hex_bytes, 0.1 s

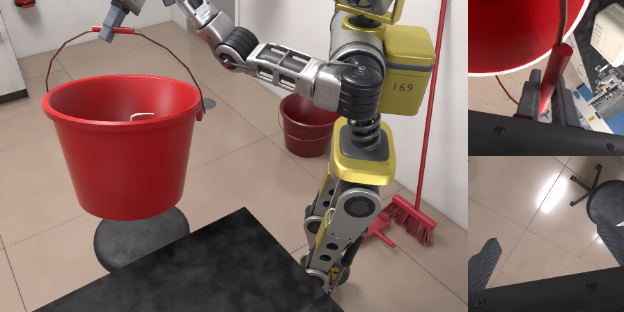R 59 387 1325, 0 100 0, -19 0 -98, 110. L -275 414 905, -46 73 -51, -6 -60 -80, 13. Camera 1725, 0 64 77, 100 -1 0

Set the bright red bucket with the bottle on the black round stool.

8008008008008008000007F770489183278C86EFFF
